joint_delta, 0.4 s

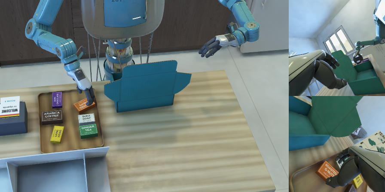R joints 17 32 -14 114 36 -76 2, 473 -242 867, 0 0 -100, 92 40 0, 62, tips 15 9 124, 21 85 125, 4 85 125. L joints 25 57 -16 87 137 -70 -68, 455 275 1009, 4 -71 -70, -38 64 -67, 47, tips 15 -15 125, 21 -78 126, 4 -78 125. Torso joints 324. Base. Camera 1735 -355 2222, -66 19 -73, 23 97 5

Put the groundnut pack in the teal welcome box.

R499498499495497502501501t500500500i500500500m500500500 L502500499500498500500499t500500500i500500500 B500500500
